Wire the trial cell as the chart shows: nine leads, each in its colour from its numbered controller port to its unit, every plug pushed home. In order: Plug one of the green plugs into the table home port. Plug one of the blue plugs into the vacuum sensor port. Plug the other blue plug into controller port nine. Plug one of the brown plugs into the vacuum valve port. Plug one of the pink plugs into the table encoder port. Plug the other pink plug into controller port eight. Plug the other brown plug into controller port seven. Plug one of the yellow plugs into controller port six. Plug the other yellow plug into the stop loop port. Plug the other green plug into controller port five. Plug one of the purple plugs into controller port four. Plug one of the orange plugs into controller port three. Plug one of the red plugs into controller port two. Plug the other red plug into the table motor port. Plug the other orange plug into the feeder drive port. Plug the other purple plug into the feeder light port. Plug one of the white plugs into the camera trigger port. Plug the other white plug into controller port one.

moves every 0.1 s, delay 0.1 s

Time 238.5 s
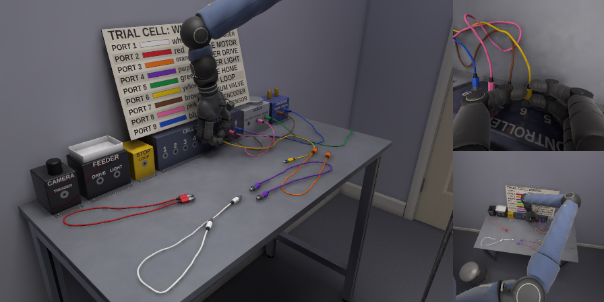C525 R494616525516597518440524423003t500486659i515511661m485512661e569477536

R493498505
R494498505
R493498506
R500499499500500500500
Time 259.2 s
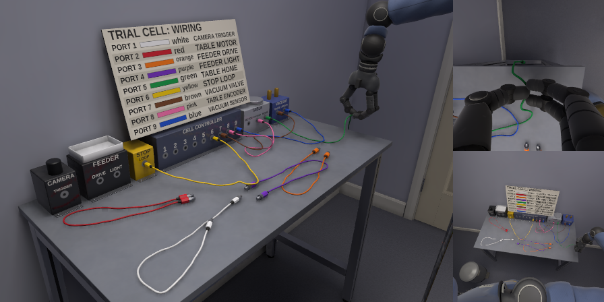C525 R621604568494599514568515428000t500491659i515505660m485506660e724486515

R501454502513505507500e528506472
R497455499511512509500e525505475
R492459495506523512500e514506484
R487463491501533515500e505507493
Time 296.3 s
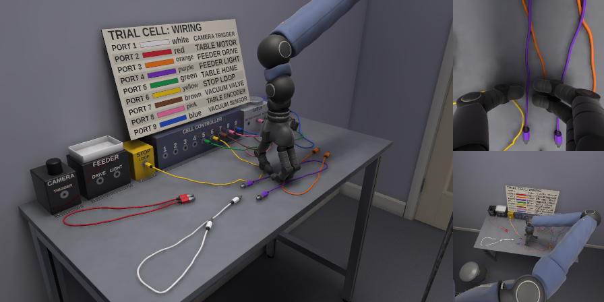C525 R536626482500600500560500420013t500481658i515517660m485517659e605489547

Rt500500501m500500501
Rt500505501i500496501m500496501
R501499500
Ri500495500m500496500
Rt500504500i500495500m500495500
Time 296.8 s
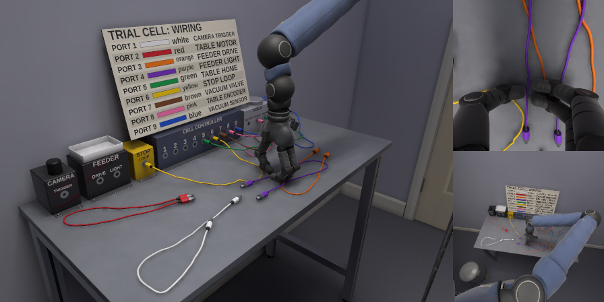C525 R536626482500600500560500420006t500485659i515514660m485514660e605489547

Rt500504500i500495500m500495500
R501499499i500495500m500495500
Rt500504500i500495500m500495500
Rt500504500i500495500m500495500
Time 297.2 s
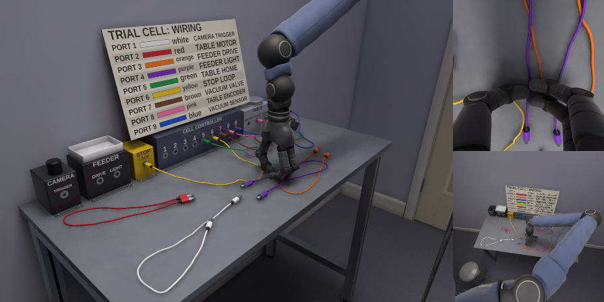C525 R536626482500600500560500420000t500489659i515509660m485509660e606489547

R501498499t500504500i500495500m500495500
R501497499t500505500i500495500
R502496501t500503498i500497498m500498498
R504494503t500506496i500495497m500495497
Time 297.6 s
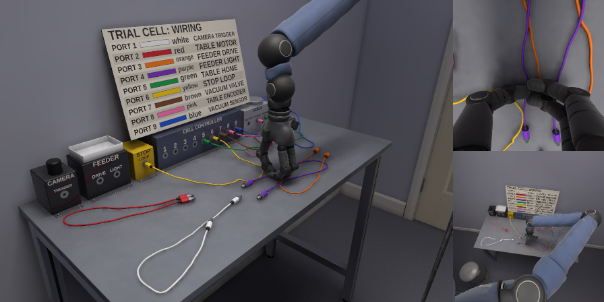C525 R536625482500600500560500420000t500491661i515507662m485506662e606489548

R508492507500499500500t500508494i500493495m500493496
R512489512500497500500
R515489517500495500500
R517491522500493500500
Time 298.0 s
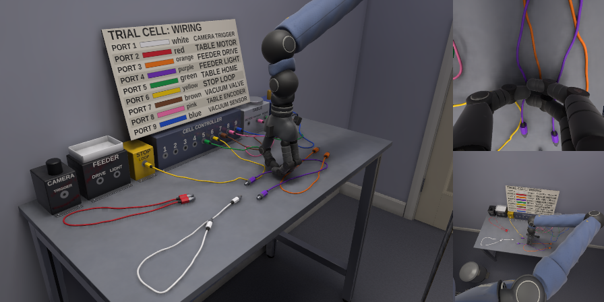C525 R540622487500600500562500422000t500492660i515506661m485506661e616486549

R517495526500491500500
R517500528500490499500
R515505526501492499500e526497502
R512508522501495500500e520497501
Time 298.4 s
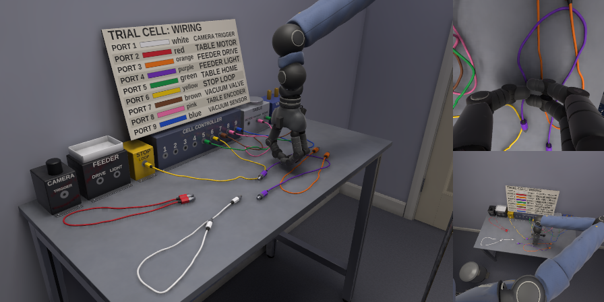C525 R547621499500600500572499431000t500492660i515506661m485505661e629485550

R509507516501497500500e515501500
R506504509e510502500
R504501504
hold
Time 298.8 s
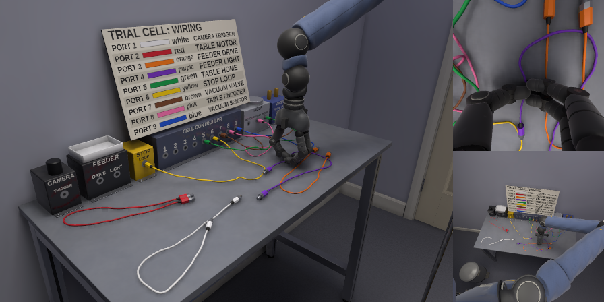C525 R550625506500600500575500434000t500492660i515506661m485505661e633485550

hold
R500499499
hold
R501498500
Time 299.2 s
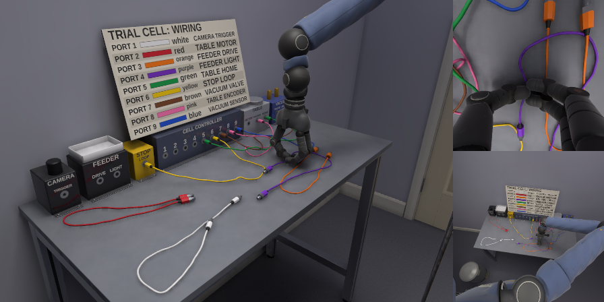C525 R551625506500600500575500433000t500492659i515506661m485505661e633485550

R503497503
R505496507
R508495510499500500500
R510496512
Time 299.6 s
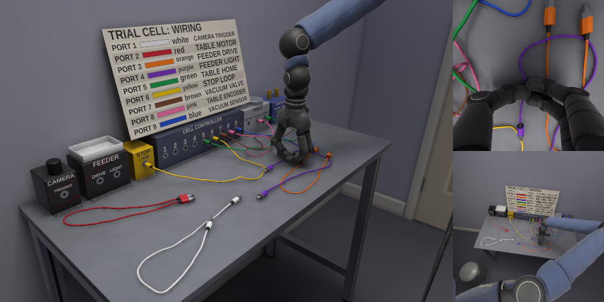C525 R552624508500600500575500433000t500492659i515506661m485505661e638485550

R511499514
R509501512
R506501509
R504501505
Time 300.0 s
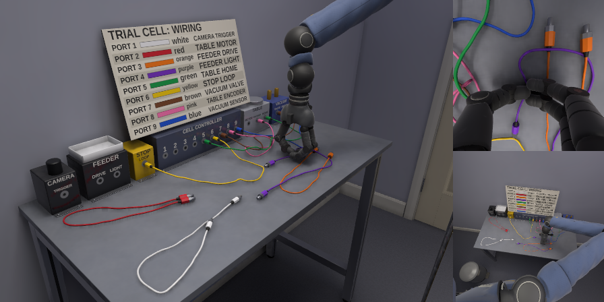C525 R556624514500600499575499433000t500492659i515506661m485505661e643484549

hold
hold
hold
hold
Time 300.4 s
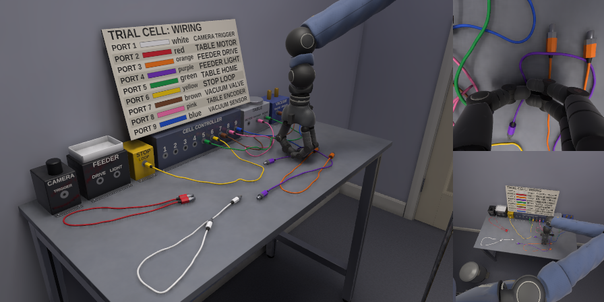C525 R556625515500600500575500433000t500492659i515506661m485505661e644484549

hold
hold
R501498499i500494497
R501497499t500502497i500499498m500499498
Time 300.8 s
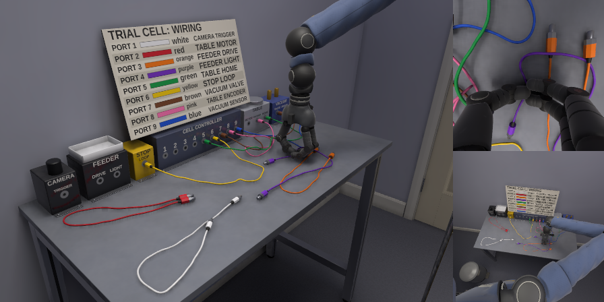C525 R557625515500600500575500433000t500492659i515506661m485505661e644484549

Rt500493498i500508499m500508499
Rt500487499i500514499m500514499
R501497498t500487500i500514500m500515500
R502495497t500492501i500509501
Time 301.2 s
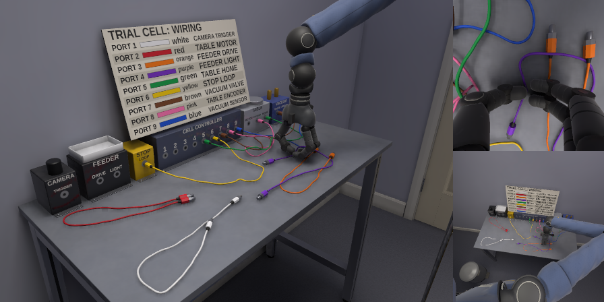C525 R557624515500600500575500433013t500481658i515517659m485517660e644484549

R503492497m500504501
R503491496
R502491496
R500489497
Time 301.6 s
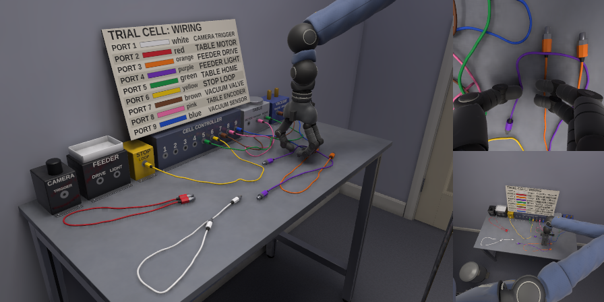C525 R558621514500600500575500433020t500478659i515521660m485521660e646484549

R495483497500502500500
R489477494500504500500
R482474490500507500500e486492502
R475476486500509500500
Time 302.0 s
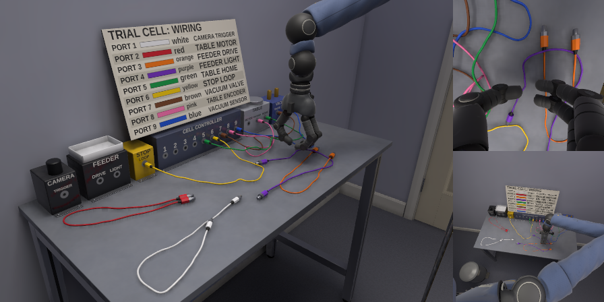C525 R553613512500600499570500429020t500478659i515521660m485521660e644481550

R469482484501510500500
R466491482500511500500
R468500483500510499500
R473506485500508500500
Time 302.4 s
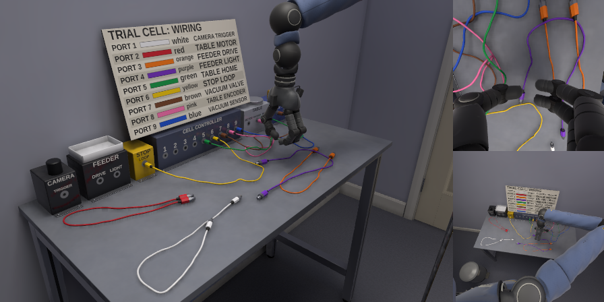C525 R539609505500600500558500419020t500478659i515521660m485521660e627480550

R480508489500505501500
R488508493
R494505495500501500500
R498502497
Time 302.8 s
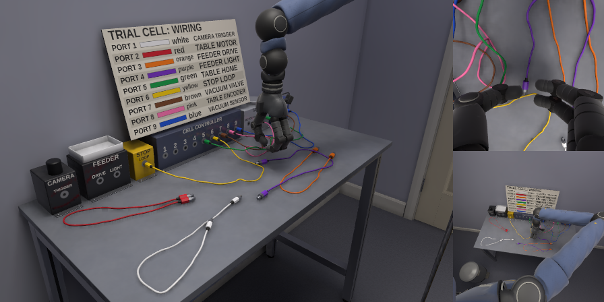C525 R533613502500600500554500416020t500478659i515521660m485521660e618482550

R500500499
hold
hold
R499507500501502500500i500499500
R497516501501504500500
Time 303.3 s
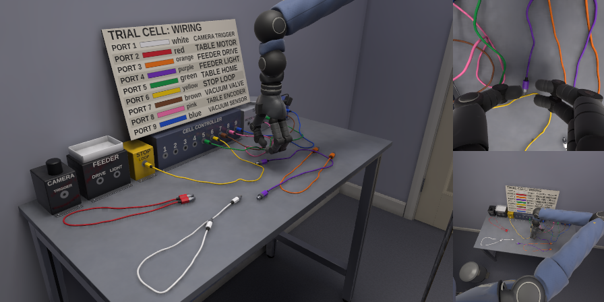C525 R532613502500600500554500416020t500478659i515521660m485521660e617483549

R497519500500504500500e493507499
R499518500500503501500e495504499
R500514500e498506499
R501511499
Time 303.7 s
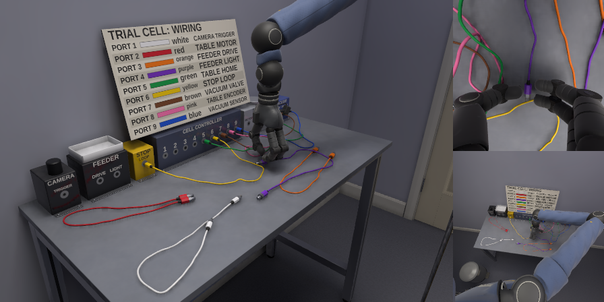C525 R531622503500600500549500413020t500478659i515520660m485521660e614485549

R501507499
R501504499500500500500
hold
R500499498
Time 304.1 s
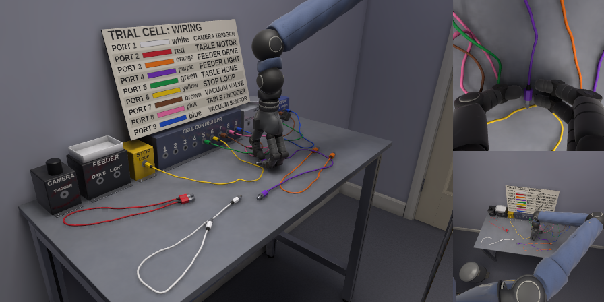C525 R531626503500600500549500413020t500478659i515520660m485521660e614487549

Rt500501500
R500499499
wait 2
R501498499t500504500i500496500m500495500
R502498500t500505500i500495500
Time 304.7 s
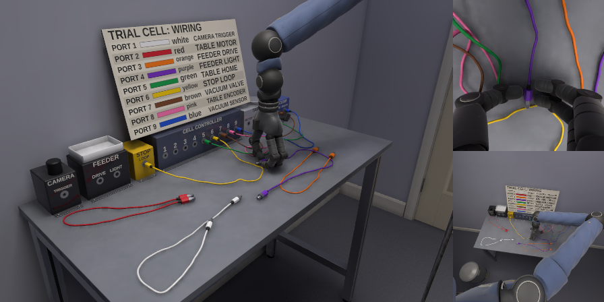C525 R531626503500600500549500413017t500480659i515519660m485520660e614487549

Ri500495500m500494500
Rt500504500i500495500m500494500
Rt500498500i500495500m500499500
Ri500495500
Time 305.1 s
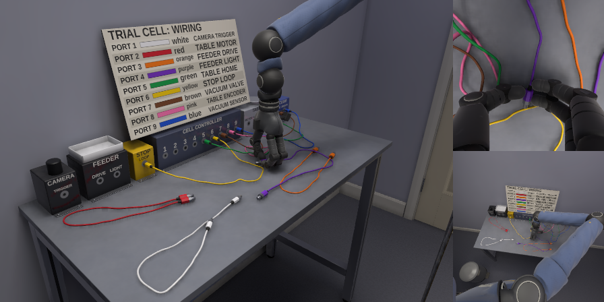C525 R531626503500600500549500413009t500483659i515514661m485515661e614487549

Ri500494499m500501499
Ri500494499
Ri500494499
Rt500505498i500498498m500496498
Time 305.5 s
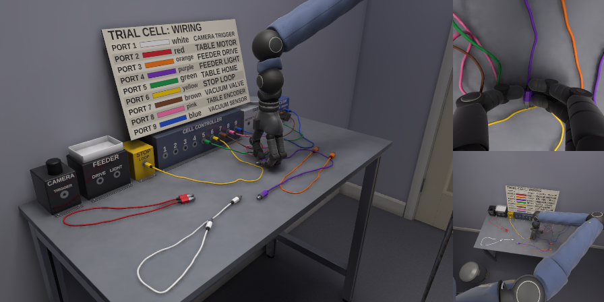C525 R531626503500600500549500413010t500480659i515509661m485516660e614487549

R501497499t500512494i500493495m500491496
R501496499t500517490i500489492m500486493
R500494498500501500500t500517490i500487492m500485493
R498491499500503500500
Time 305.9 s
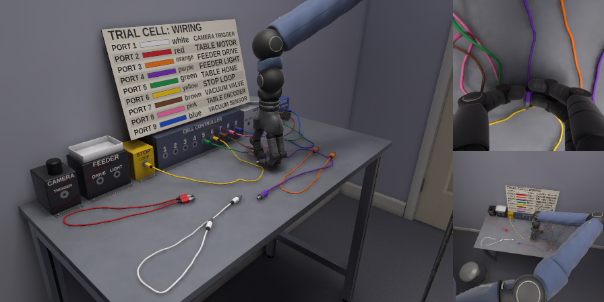C525 R531625503500600500549500413004t500484658i515508659m485513659e615487549

R493486499501507501500t500516490i500487492m500486493
R487481499503512501500
R476477499504521501500t500517490i500487492
R466476500506530501500e467492496
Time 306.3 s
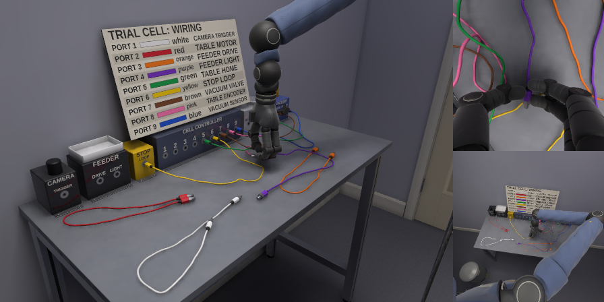C525 R525617503499600504530504405004t500484658i515508659m485513659e611485548

R459480500507535501500e452492491
R455485500508538500500
R454492499508540499500
R453497498508540498500
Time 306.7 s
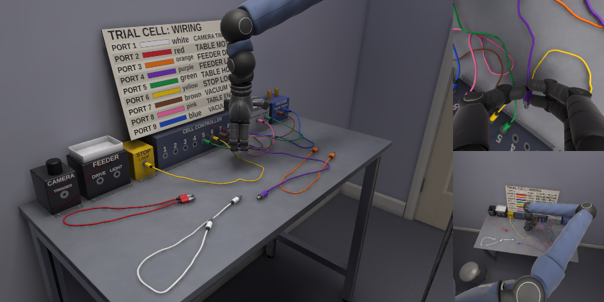C525 R506611504504599514474514405004t500485658i515508660m485513660e587483543

R459501496507535497500e434497474
R465504494506528497500e438488472
R473505497504519498500e452486476
R479506500502511499500e466489482
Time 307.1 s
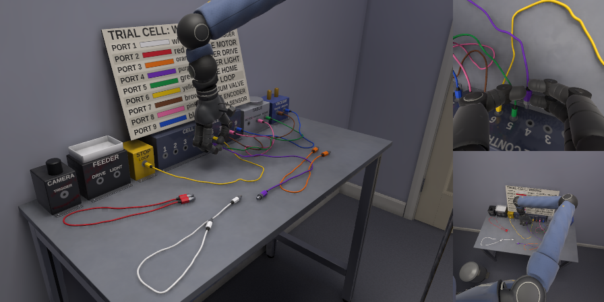C525 R490614503516597517437523426004t500485658i515508660m485513660e562479532

R485504504
R489502507501501500500e486494492
R492500507e490492495
R494498503e495497498
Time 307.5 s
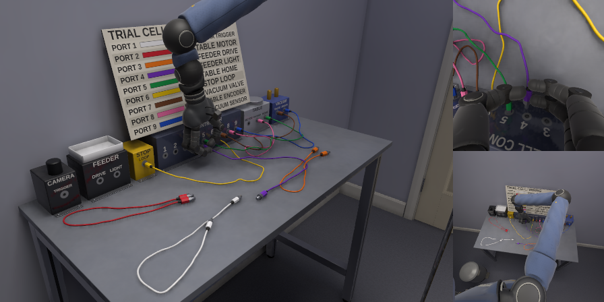C525 R484616506517597518434524429004t500485658i515508660m485513660e555475527

R498499500
R499498500
R500498500500500501500
hold
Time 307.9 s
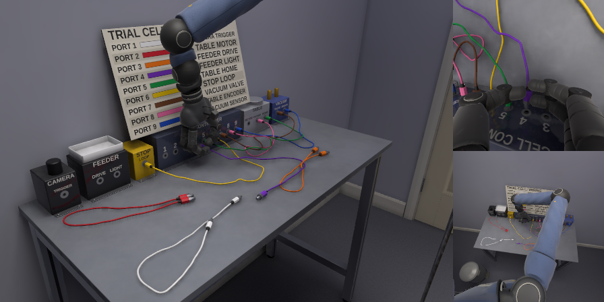C525 R484616507517597518434524429004t500485658i515508660m485513660e554475527

hold
hold
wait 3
R500499499
R500499500500499499500
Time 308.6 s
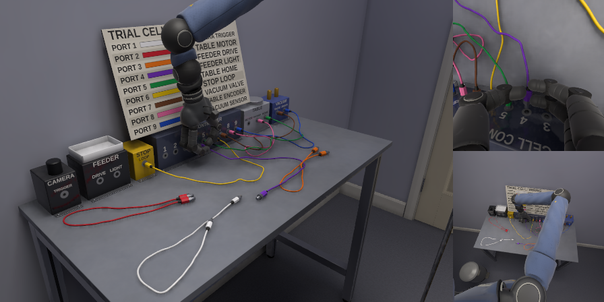C525 R484616507516597518434524429004t500485658i515508660m485513660e555475528

R499500501499497498500
R498499501
R497499502
R496498503
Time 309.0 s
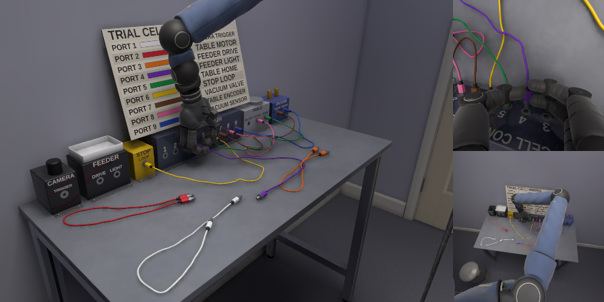C525 R482616508517597517436524427004t500485658i515508660m485513660e553476527

R497498503
R497498503
R497498502
R496498503
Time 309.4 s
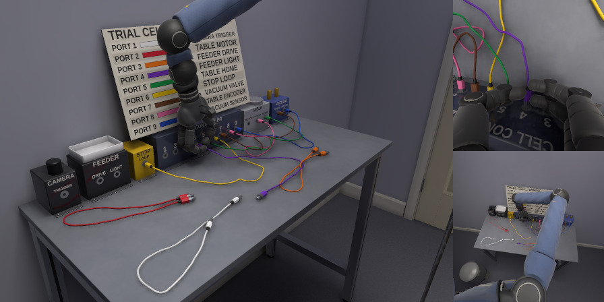C525 R481616509518597517436524427004t500485658i515508660m485513660e553476526

R495498504
R495498504
R494498504
R493498505
